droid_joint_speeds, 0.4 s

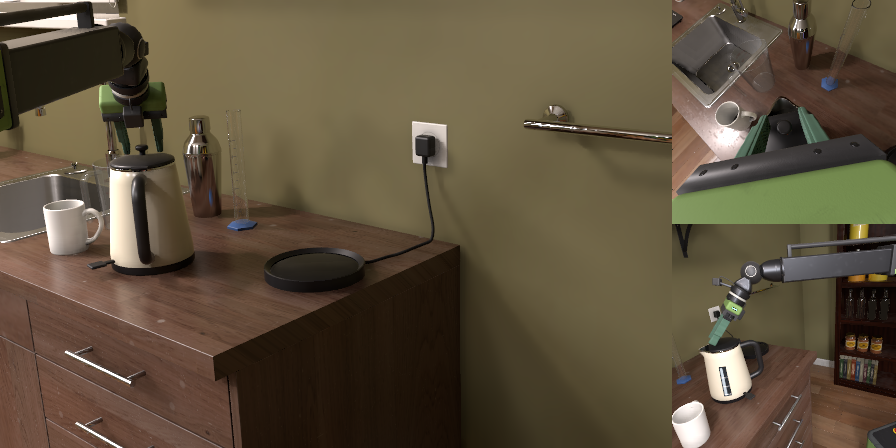R joints -80 341 12 -52 -18, 187 1012 1135, -5 64 -77, 100 7 0, 49. Torso joints 833. Camera 488 -628 1456, 3 96 -29, 100 -4 -5

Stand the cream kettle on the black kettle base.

[0.02, -0.063, 0.05, 0.06, -0.05, 0.56, 0.001]
